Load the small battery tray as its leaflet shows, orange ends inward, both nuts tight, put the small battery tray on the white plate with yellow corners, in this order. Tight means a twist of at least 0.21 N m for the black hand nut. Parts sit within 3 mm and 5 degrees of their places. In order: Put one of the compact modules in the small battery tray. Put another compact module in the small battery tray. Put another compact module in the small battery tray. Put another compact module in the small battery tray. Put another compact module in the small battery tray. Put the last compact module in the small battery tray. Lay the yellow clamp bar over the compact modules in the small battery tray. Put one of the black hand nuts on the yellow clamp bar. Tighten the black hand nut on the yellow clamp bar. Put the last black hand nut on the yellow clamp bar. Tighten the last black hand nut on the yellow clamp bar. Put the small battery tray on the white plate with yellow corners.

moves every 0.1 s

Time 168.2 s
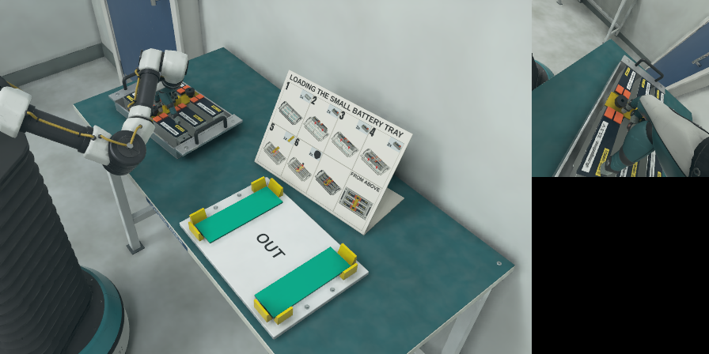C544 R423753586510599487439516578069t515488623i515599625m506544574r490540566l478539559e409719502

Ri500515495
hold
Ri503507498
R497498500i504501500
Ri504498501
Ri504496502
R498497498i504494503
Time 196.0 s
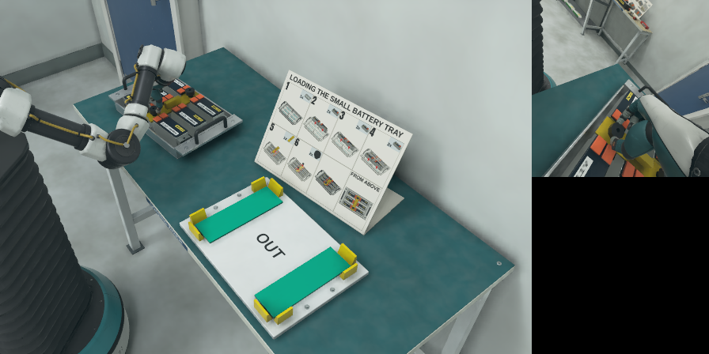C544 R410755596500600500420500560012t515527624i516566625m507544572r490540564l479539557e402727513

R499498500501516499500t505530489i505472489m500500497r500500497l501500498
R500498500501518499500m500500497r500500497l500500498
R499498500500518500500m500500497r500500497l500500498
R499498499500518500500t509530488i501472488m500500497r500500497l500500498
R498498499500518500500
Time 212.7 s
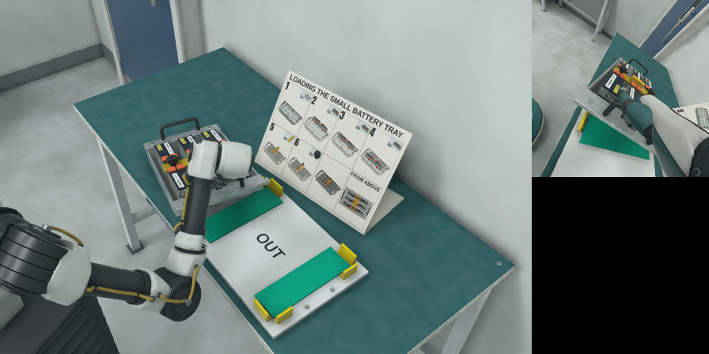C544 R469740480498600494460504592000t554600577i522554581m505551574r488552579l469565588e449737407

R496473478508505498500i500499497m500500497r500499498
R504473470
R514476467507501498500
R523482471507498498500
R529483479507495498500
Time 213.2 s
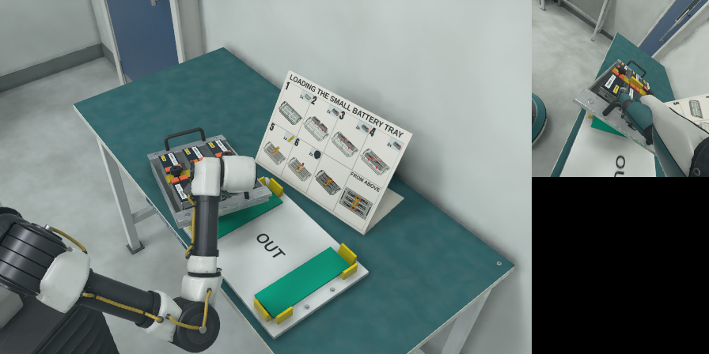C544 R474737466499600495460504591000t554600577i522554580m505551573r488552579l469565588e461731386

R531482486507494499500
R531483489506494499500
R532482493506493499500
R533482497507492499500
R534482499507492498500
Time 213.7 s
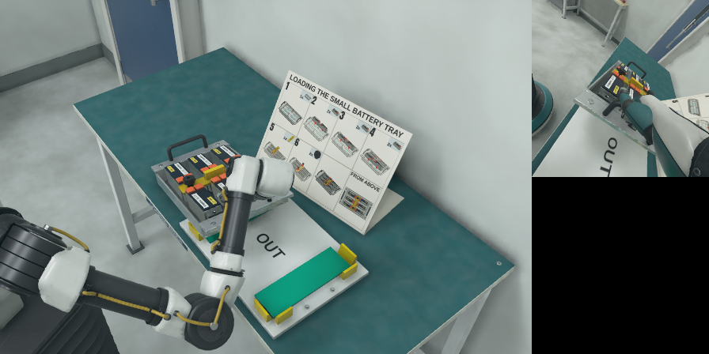C544 R490737463498600495447504585000t554600577i522554580m505551573r488552579l469565588e469722382

R534483499506492498500
R529482496506494499500
R522482494506496499500
R513481494
hold
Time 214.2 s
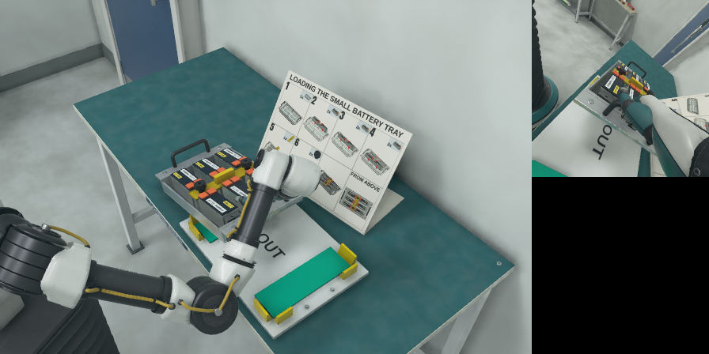C544 R500737462499600495440504580000t554600577i522554580m505551573r488551579l469564588e471719389

hold
R502482498
hold
R506484492508502499500
R514487482511502498500
R520490474512503498500
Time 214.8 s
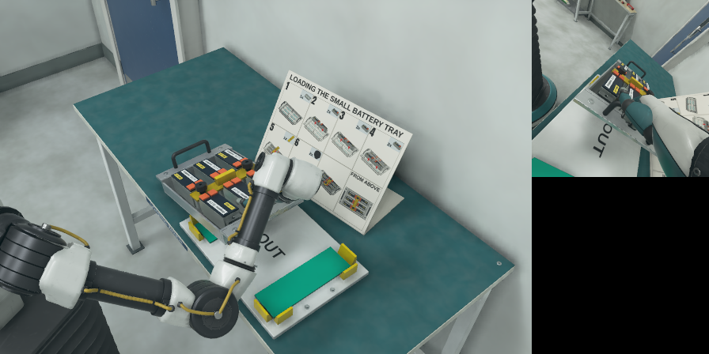C544 R501738460500600497440502580000t554600577i522554580m505551573r488552579l469565588e472717384

R521494472m500500497
R523502471t502499501i500499498
R524505473t505498502i500499498
R525503474t508497502m500500497
R524502473505501499500t508496502i500499498r500499498
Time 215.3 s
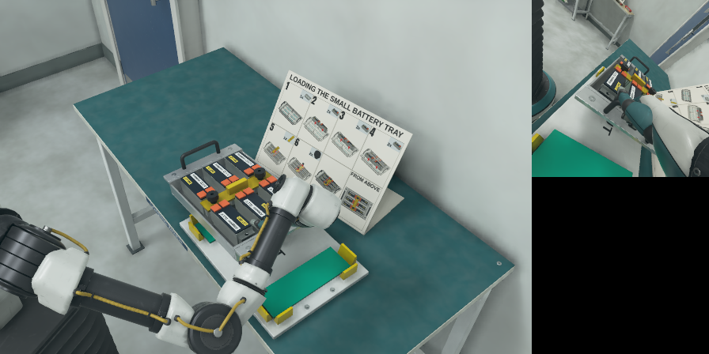C544 R510742449500600501441499581000t558599578i522554578m505552572r488551579l469565589e475711371

R523501471i500499498
R523501471i500499498m500500498r500499498
R521501473t499501500i500499498m500500498r500499498
R518501476t495503500i500499498m500500497r500499498l500498498
R518499476t493503499i500499498
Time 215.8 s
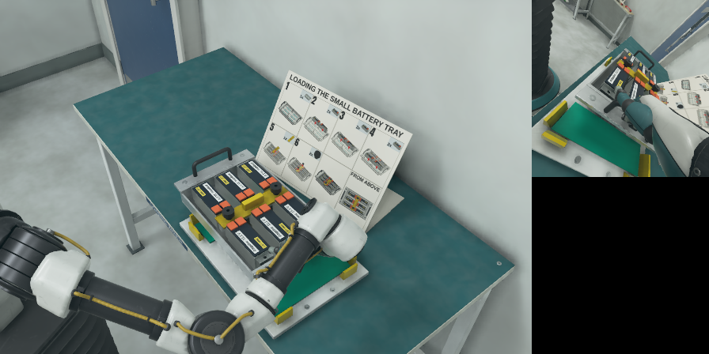C544 R522749434500600503442498581000t563597579i522552575m505552569r488550577l469564588e476706365

R516496477t495502499i500499498r500499498
R512498481i500499498m500500497r500499498l500498498
R510500484
R507502488i500499498r500499498
R504502492i500499498r500499498
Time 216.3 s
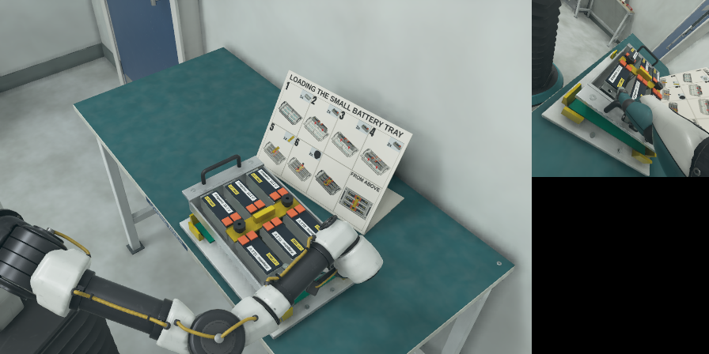C544 R528755425500600503442498581000t558599578i522551574m505551568r488549576l469563588e476705365

R501501496i500499498r500499498l500498498
R499499498i500499498r500499498
R497498498
R496498498i500499498r500499498
R496497498t501500501i500500498m500500497r500499498
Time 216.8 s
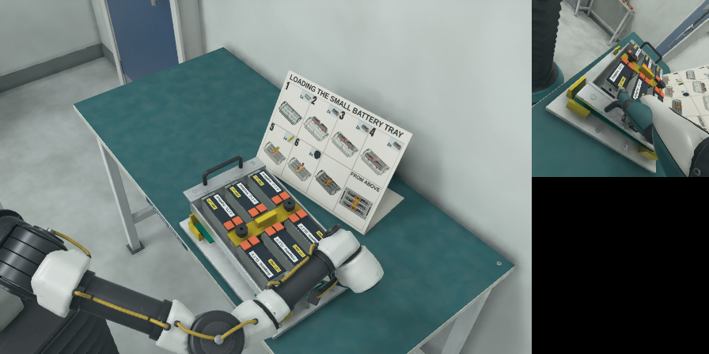C544 R529760424501600504442497581000t558599578i522550572m505551567r488549575l469562587e475707365

Rt504498501i500500498r500499498
Rt506497502i500500498r500499498
Ri500500498m500500498
Rt503498501i500500498m500500498r500499498
R497504499
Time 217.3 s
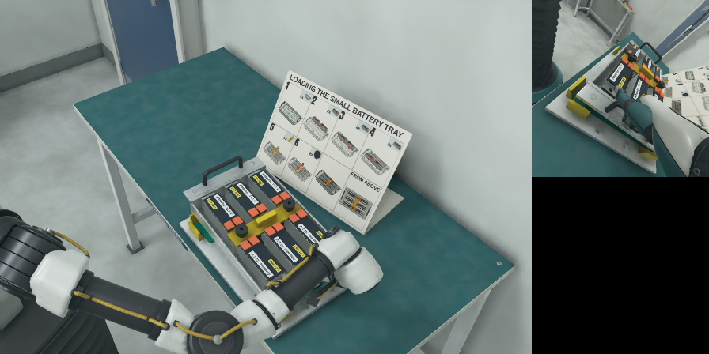C544 R529760424501600505442497581000t564596579i522550569m505551565r488548573l469561587e475707366

R497505499i500501507m500499510r500503505l500501501
R497506499i500510524m500512533r500511522l500504502
Ri501526533m500531543r499529531l500505504
R498505500i501524523m500530530r499526523l499506503
R497504501
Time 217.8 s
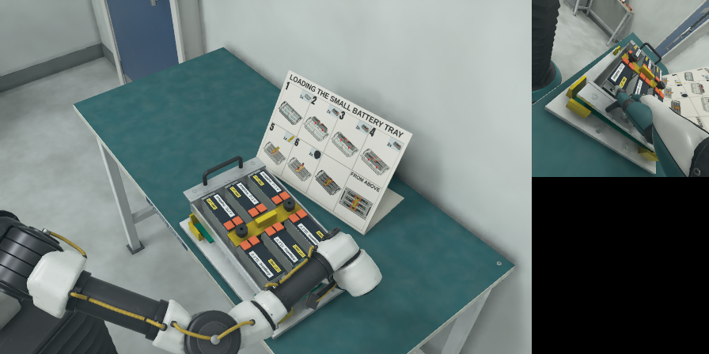C544 R529761424502600506442496581000t565596579i523573602m505574607r487574604l469567591e475708366

R495505502i500509503m500510504r500507502
R494504504m500511504r500503501
R492504506t498500501m499513504
R491503508m499513504
R490500508t499500501m499511505
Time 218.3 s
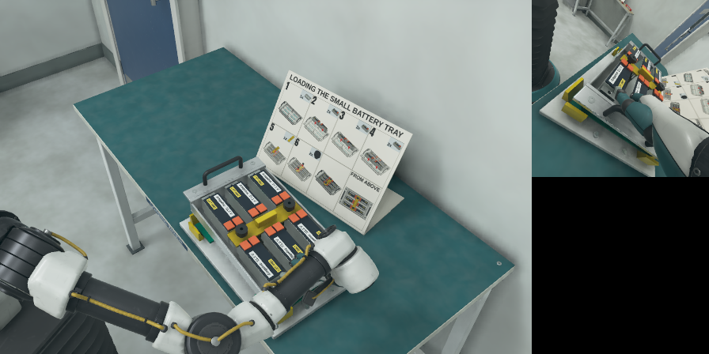C544 R527760426502600507442495581000t564596580i523580605m505583608r487578606l468569591e475708365

R491491507m500510505
R490480507t501500500m500512505
R491466507
R491457507m500504500
R486456514m500494498
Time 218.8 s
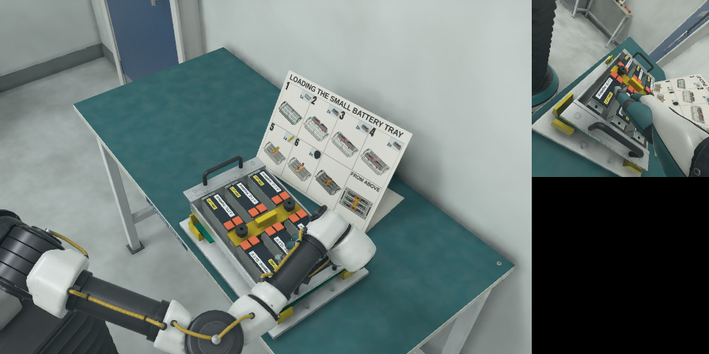C544 R524745430502600506442496581000t565595580i523580605m504592613r487578606l468569591e477702362

R478463524m500492497
R472473534499499501500m500494498
R468481540
R466488544
R466492544499500500500
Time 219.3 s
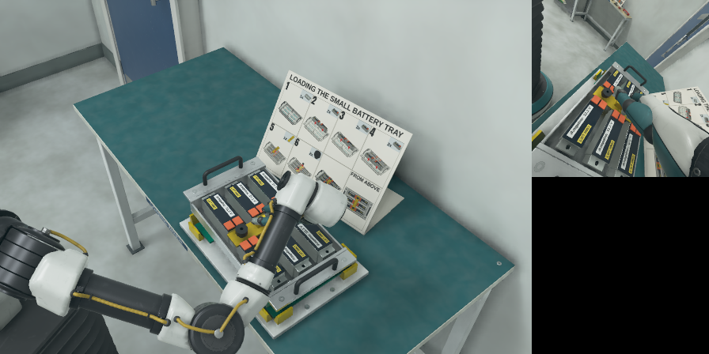C544 R510735449501600505441497581000t565595580i523580605m504585611r487578606l468569591e476707370

R465495544
R465496544
R465498543
R465498544499500500500
R466498544
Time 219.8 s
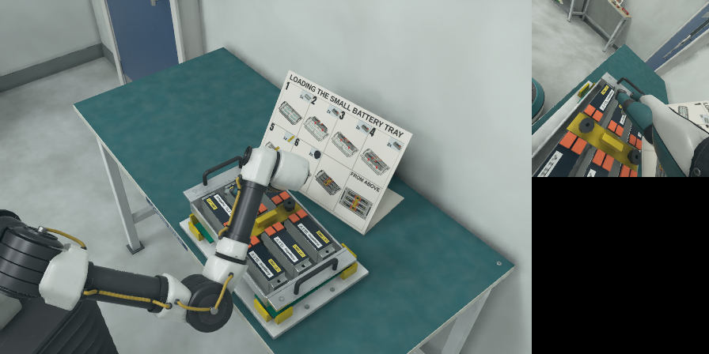C544 R493734471500600503441498581000t565595580i523580605m504584611r487578606l468569591e469721393

R465498544
R465498544
R466498543499499500500
R466498543
R466498542
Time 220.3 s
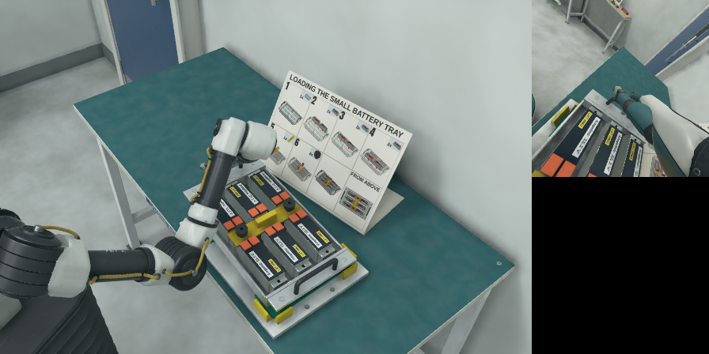C544 R477735494500600502441499580000t565595580i523580605m504584611r487578606l468569591e453726420

R468498539500500499500
R472498535
R478500527
R485501518
R491502510500500500500
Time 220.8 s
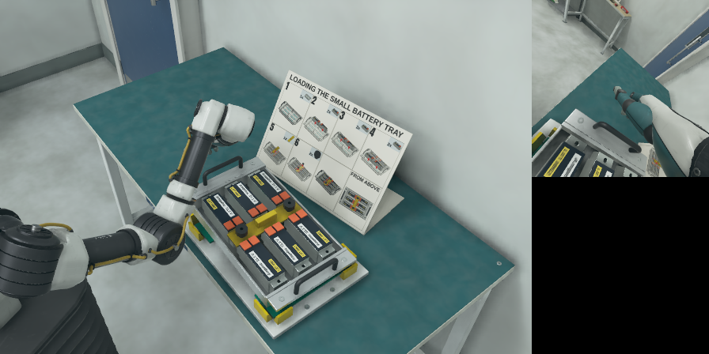C544 R466735508500600501441499580000t565595580i523580605m504584611r487578606l468569591e440724435

R494501505
hold
hold
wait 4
R499499500
hold
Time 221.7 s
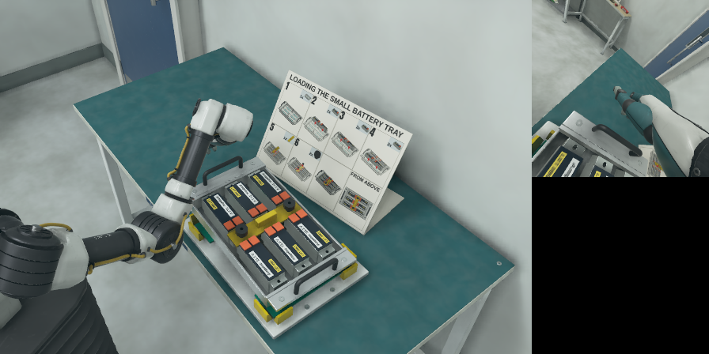C544 R465736509500600501441499580000t565595580i523580605m504584611r487578606l468569591e439724436

hold
hold
R504509501500501500500
R508520502499502500500
R507527501499502500500
R503526500
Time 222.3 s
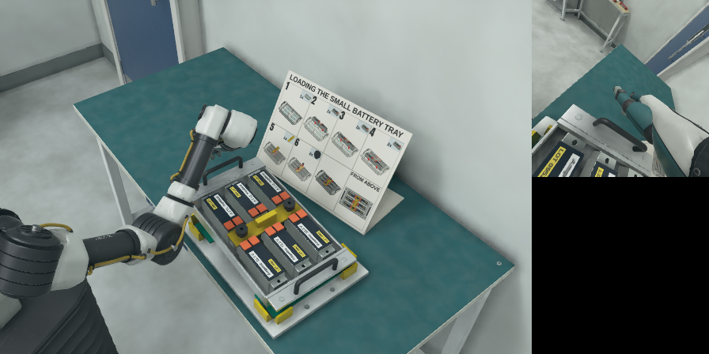C544 R468742510500600500442500581000t565595580i523580605m504584611r487578606l468569591e439725435

R500524498
R500518497
R502511494
R504505492
R505501491
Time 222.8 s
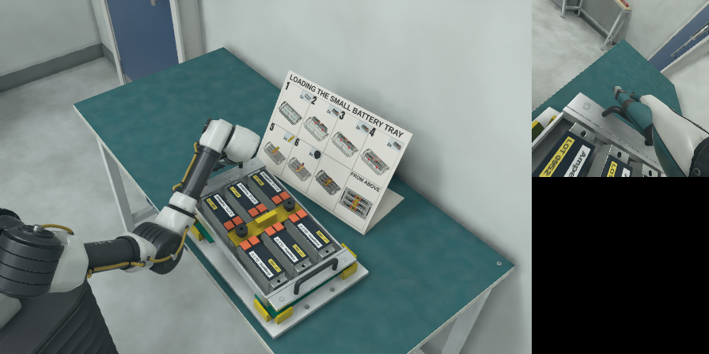C544 R469752508500600500442500582000t565595580i523580605m504584611r487578606l468569591e439728432

R505499491
R504498493
R501498496
Rm500498500
Rm500497500
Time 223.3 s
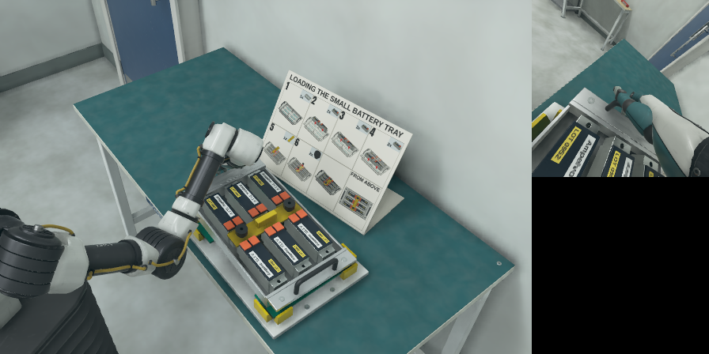C544 R471752506500600501442500582000t565595580i523580605m505587611r487578606l468569591e441729430

Rm501496499
hold
Rm501495499
R500497498i500487493m500497500r500486492l502489494
R500496498
R500494499i499488492r501487492l500501501
R500491500i499490491r501490490
R500488500i500491490r501491490
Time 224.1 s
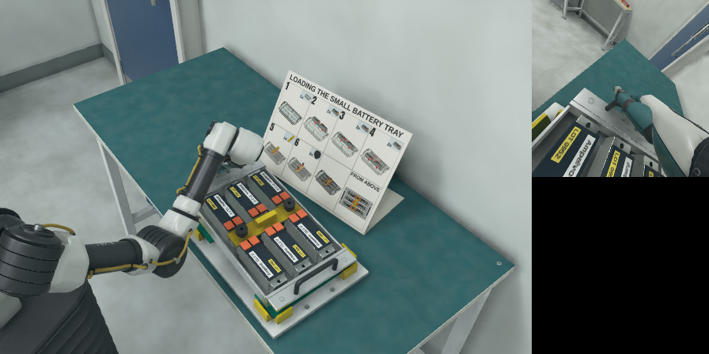C544 R471752506500600499442500581000t565595580i522564594m505587612r488560594l469565591e441729430

R500484501i500493490m500497499r500493489
R500482500i500494490r500494489l499500499
R501482498i500499499m500493495r500499499l500494495
R502482494t499501499i500499499r500499499
R503483490t497501499i500499498m500493496r500499498l501495495
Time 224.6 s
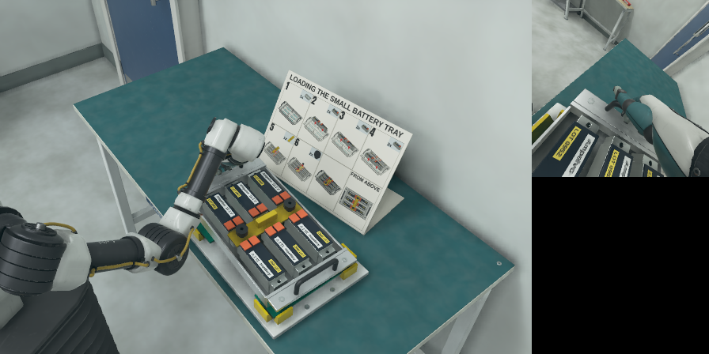C544 R472750505499600496442502581000t564596580i522557586m505578607r488554585l469567591e442728430

R504484487t497502499i500499498m500494497r500499498l500494495
R505486486t495502499i500498497m500494497r500498498
R505486489t495502499m500494496r500498497
R504486492t495502499i500498497m500494496l501495496
Rt496501499
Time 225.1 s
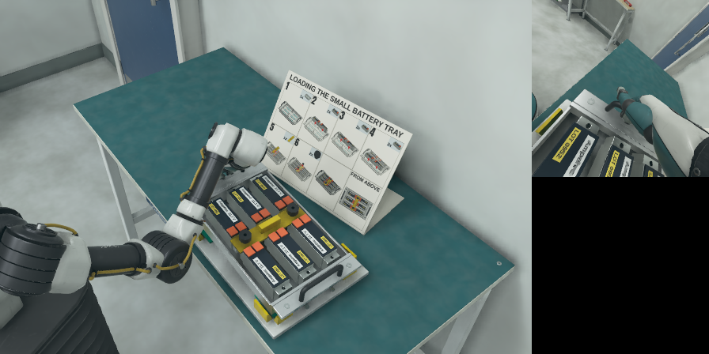C544 R473750500499600496441503581000t557599578i522555583m505569601r488553582l469565590e444730426

R502487497m500497498r500499498
Rt498501500i500499497m500497498
Rm500497498r500499498
Rm500497498
Rm500497498r500499498
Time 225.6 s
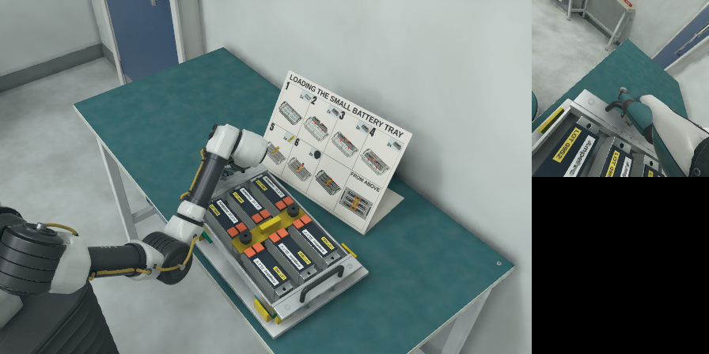C544 R473750499499600496441503581000t554600578i522555582m505564598r488553581l469564589e444730426

R502485498m500497498
R503485497m500497497r500499498
R503486496
R503490496i500499497m500498497r500499498
R502494498m500498497
